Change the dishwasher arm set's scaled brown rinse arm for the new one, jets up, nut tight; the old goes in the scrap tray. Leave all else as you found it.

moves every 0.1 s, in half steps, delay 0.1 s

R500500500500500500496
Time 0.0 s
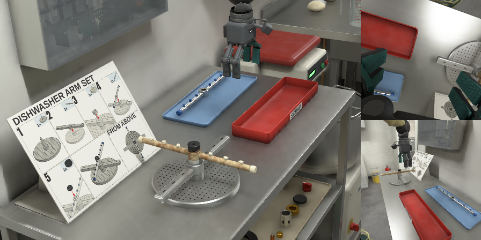C527 R535659649500600500446500416112e645557630

R494500491500506500500
R487502479500516500486
R471502458500534500500
R454504437500554500487
R442504422500568500500e442510405
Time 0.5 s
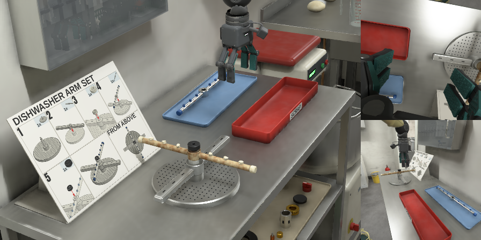C527 R530659643500600500431500427094e642557624

R439504412500574500487e449514443
R440504414500576500500e455516484
R439508418500578500487e454518505
R434510415500578502500e449520508
R433510411499576502488e448522507
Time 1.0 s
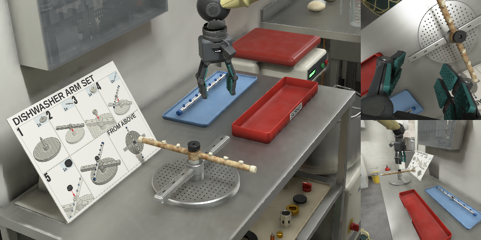C527 R514661620501600501401501490062e627561611

R443520417499574502500e446524505
R452538429498572500496e446526505
R465552449498562500500e452524514
R479560472499546502500e463522527
R493550489500528502500e477516532
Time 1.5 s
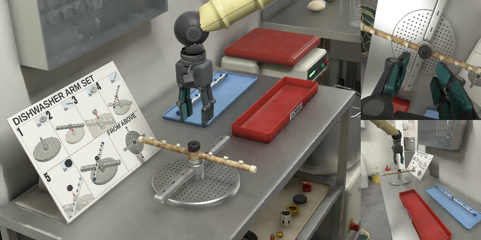C527 R500670602501600500414501551048e612568611

R501532498500514500500e488510526
R502516500499506502500e496504516
Re498500509
R500500500500500500500
hold
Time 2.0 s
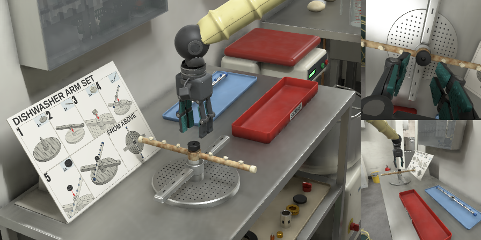C527 R500676601500600500420500560048e609570616

R500502500500500500503
R498508499500498500500
R495518495500494500495
R489534490500490500500
R489548490500490500500
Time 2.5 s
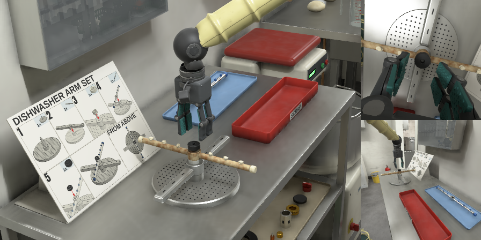C527 R499679600500600500418500557048e608571616

R494544493500492500500e477514508
R497530497
R498514500
hold
hold
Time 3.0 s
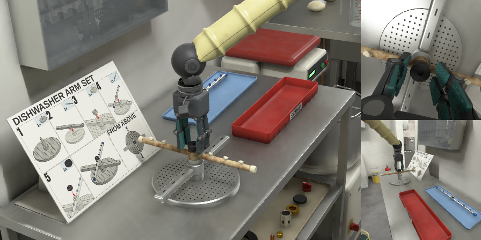C527 R498688599500600500416500554046e603574617

R500498500500500500460
R500498500500500500460
R500500498500500500460
R498500500500500500469
R498500500500490500500
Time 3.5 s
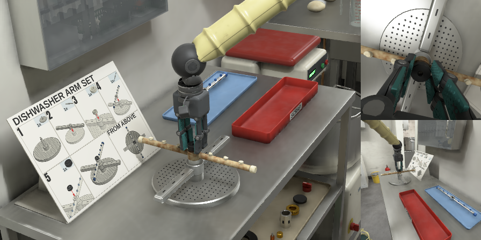C527 R498688599500600500416500554030e602574617

R498500500500450502500
R498500500500408500500e491518580
R498500500498390500500
R498500500498386500500e486530596
R498500500498386500500
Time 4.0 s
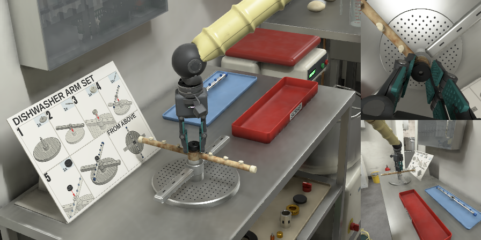C527 R498688599500600500400500490030e601577630

R498500500498388500500e483542591
R498500499498388500500
R498500499498388500500e480550579
R498500500500388500500
R498498500498386499500e480554569
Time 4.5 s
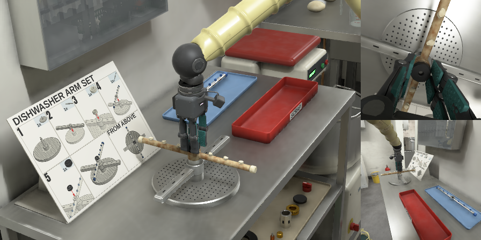C527 R498688599500600501459500409030e597588652

R496498501500386498500e479556565
R496498499500388500500
R498498499498388500500e482556552
R498498499498388500500
R498498500498388500500e482556544
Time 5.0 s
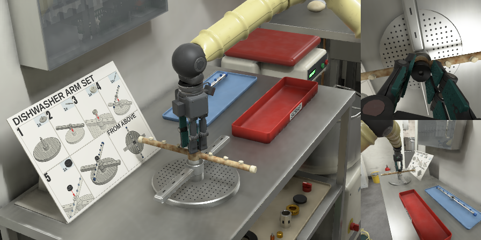C527 R498687599500600501559500419030e592602667

R498498499500388500500
R498498499498388500500e480554536
R498498499498388500500
R498498500500390500500e482552529
R498500500500392500500
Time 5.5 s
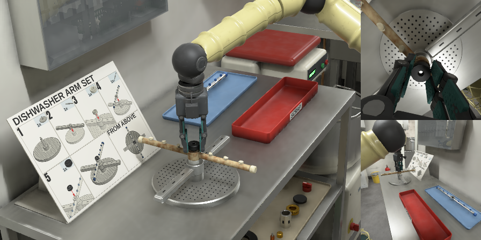C527 R498687599500600501600500510030e588615677

R498500500498392499500e485548522
R498500500500392498500e484548518
R498500500500394500500
R498500500500396500500e487542514
R498500500500428500500
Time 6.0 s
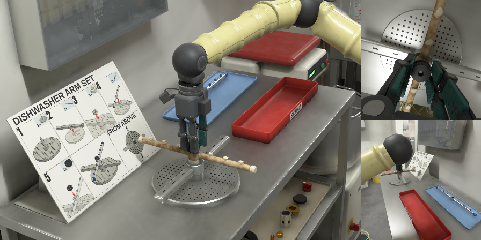C527 R498687599500600500546500589030e584627683

hold
R498500500500494500500
hold
hold
R498500500500500500515
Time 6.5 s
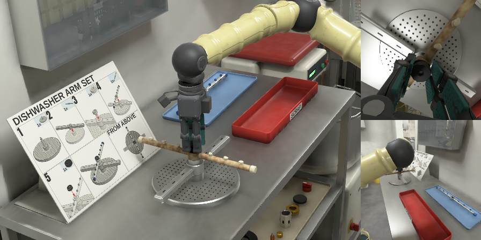C527 R498687599500600500525500597030e583631684

R498500500500500500513
hold
hold
R501500498500504500500
R502500500500536500500e503488495
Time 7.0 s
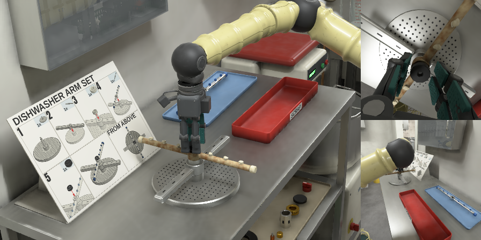C527 R497687599500600500525500597043e583631684

R500500500500576500500
R500498500500598500500e511464487
R501498498500604500500
R500498500500606500500e512460483
R500496500500608500500
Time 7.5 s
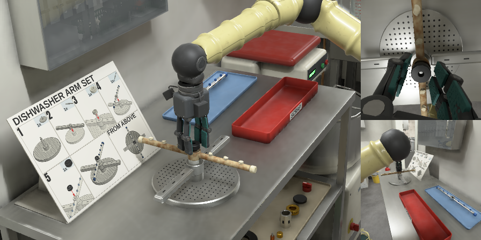C527 R498688599500600500585500552043e585623681

R500498500500610500500e513456478
R500500500500610500500
R500500500500610500500e514454472
R500498500500610500500
R500500500500610500500e517452467
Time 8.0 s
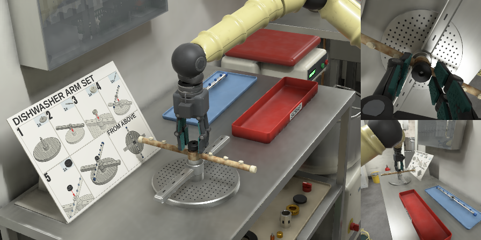C527 R497687599500600500588500453043e589611675

R500498500500610500500
R500498500500610500500e517452459
R500498498500610500500
R500500500500610500500e517452451
R500498500500610500500
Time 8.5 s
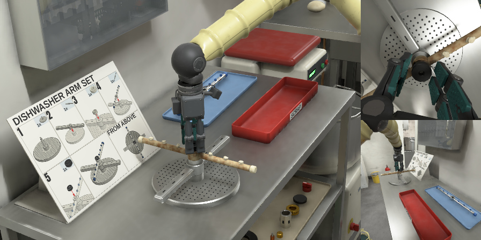C527 R497688599500600500504500400043e594597663

R500498500500608500500e516452440
R500498498500608500500e515456437
R500500498500610500500
R500500500500610500500e517458426
R502498500502610500500e514462424
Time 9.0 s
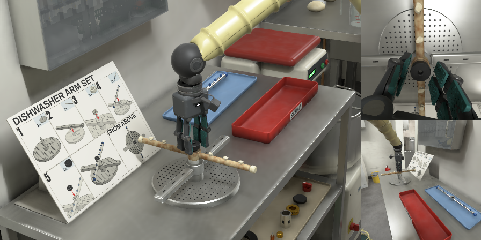C527 R497688599500600500416500445043e598585646

R500498500500610500500
R500500500500610500500e514470414
R500498500500608500500
R500498500500608500500e511480409
R500498498502608500500e510484407
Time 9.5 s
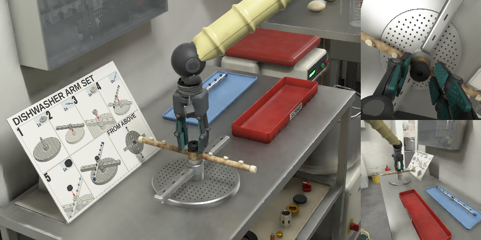C527 R497687599500600499410500544043e602576624

R501500498502580500500
R500500500500536502500
hold
R500500502500500500460
R500500498500500500460
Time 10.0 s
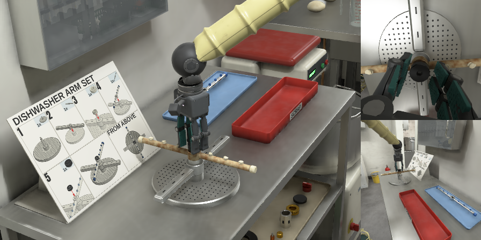C527 R497687599499600500440500580043e603573610

R500500498500500500460
R499500502500500500469
hold
R499500502502470500500
R498500500500424500500e493508565
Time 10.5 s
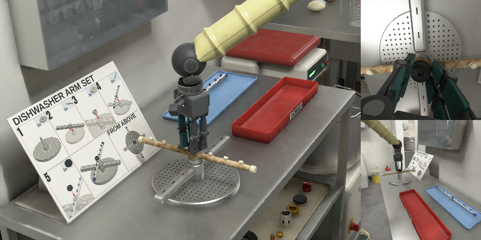C527 R498687599500600500438500579031e603573610

R499500502500396500500e492514595
R499500502500390500500
R499500502498388500500e489526597
R499500502498388500500e487532598
R497500503498388500500
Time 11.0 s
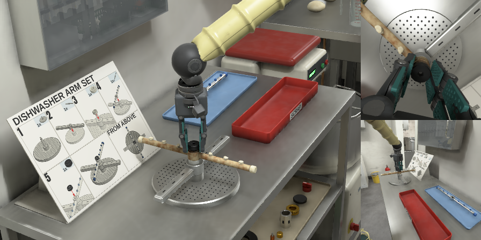C527 R498687599500600500400500495031e601577630

R497500503498386500500e483542589
R497500503500386500500e482546587
R497500503498388500500
R497500503498388500500e481552573
R496500501500388500500
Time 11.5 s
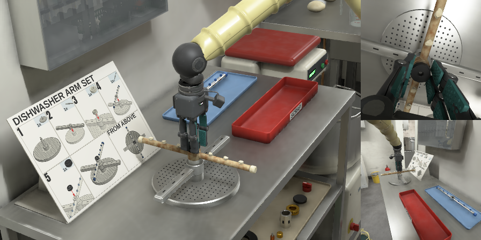C527 R498687599500600500455500411031e597588652

R496498501500388500500e480554562
R496498501500388500500
R496498501498386500500e480556552
R496498501498386500500
R496498501498388500500e482556544
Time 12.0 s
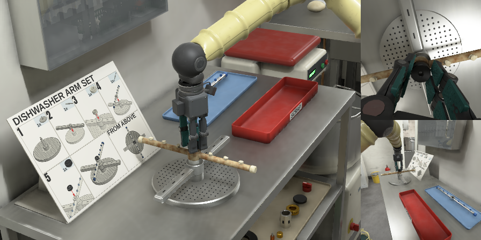C527 R498687599500600500555500416031e592602668

R496498501500388500500
R498500499498388500500e482554535
R498500499498388500500e484556535
R498500499498388500500
R498500499498390500500e483550525
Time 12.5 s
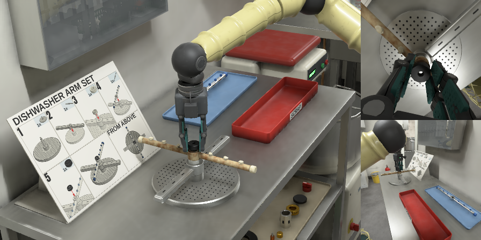C527 R498687599500600501600500505031e588615677

R498500499498392500500
R498500500498392500500e484548520
R498498500500392500500e484548518
R498498500500394500500
R498498500500410500500e490534511
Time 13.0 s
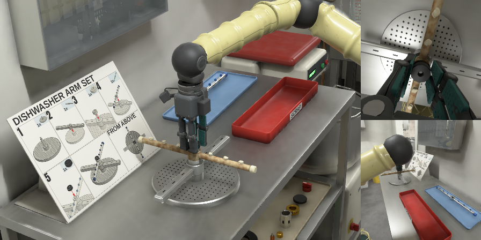C527 R498687599500600500549500587031e584627683

R500498500500450500500
hold
hold
R498498500500498500515
R498498500500498500512
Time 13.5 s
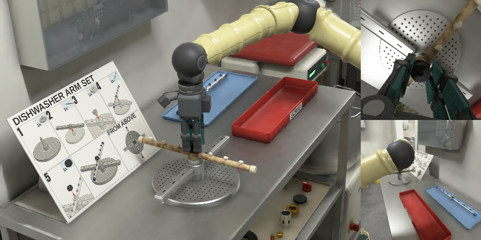C527 R498687599500600500520500598031e583632684

R500500500
hold
R502500500500504500500
R500500500500536500500
R500500500500578500500e506474490
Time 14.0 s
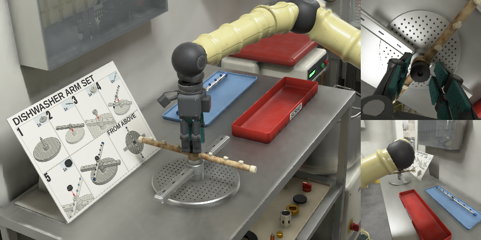C527 R497687599500600500523500597043e583632684

R501498498500600500500
R500498500500606500500e511464487
R500498498500606500500
R500500500500606500500e514458482
R500500500500608500500
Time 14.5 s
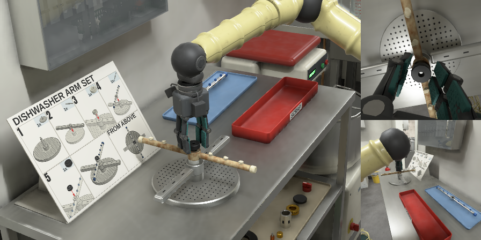C527 R497687599500600500592500539043e585622681

R500500500500608500500e515456478
R500498498500610500500
R500498498500612500500e516454473
R502498500500612500500
R500500502500610500500e519452467
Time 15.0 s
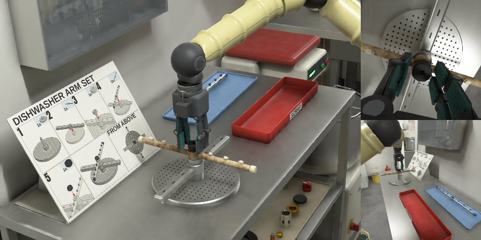C527 R497687599500600500580500440043e589610674

R500498500500610500500
R500498498500610500500e518450456
R500496500500612500500e518450454
R500498500500612500500e518450448
R500500500502610500500e519450442
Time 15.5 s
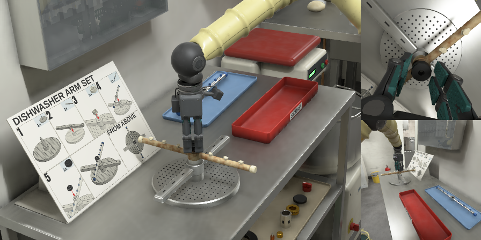C527 R497687599500600500488500401043e594596662

R500500500502610500500
R500498500500610500500e519454434
R502498500500610502500
R502498500500612500500e517460426
R500498498500612500500
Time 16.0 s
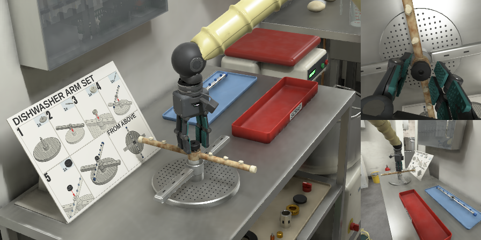C527 R498687599500600500408500460043e599583644

R500500500500610500500e514468416
R500500500500610500500
R500498500500610500500e511476411
R500498500502610500500e511482409
R500500500502586500500
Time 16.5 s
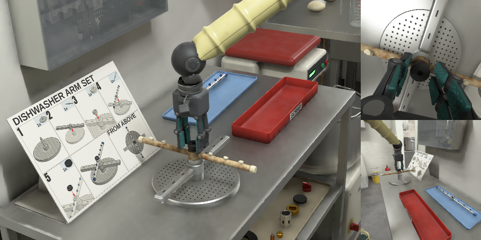C527 R497687599500600499420500560043e602575621

R500500500500542500500
hold
hold
R500500500500498500460
R500500498502498500460
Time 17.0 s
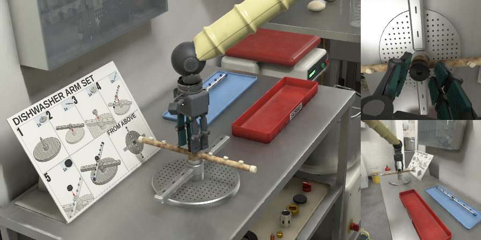C527 R497687599500600499440501580043e603574612

R500500500500500500460
R499500502500500502468
hold
hold
R499500502500474500500
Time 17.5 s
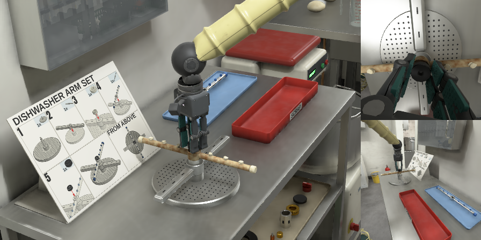C527 R498687599500600500440500580031e603574611

R499500502500430500500e493508564
R499500502500400502500
R499500502500390500500e489522597
R499500502500388500500
R499500502498388500500e488532594
